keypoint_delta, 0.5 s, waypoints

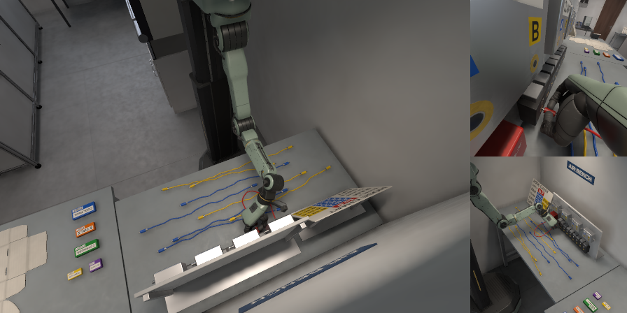R 88 1060 195, 21 90 -39, -92 4 -40, 0, tips 23 44 128, 24 68 131, 8 54 76, -14 52 67. Base. Camera 1968, -1 87 48, 100 1 0

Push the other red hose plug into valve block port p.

R510494489504499500496499496t504521487i504481488m500500500r500500499 B500500500
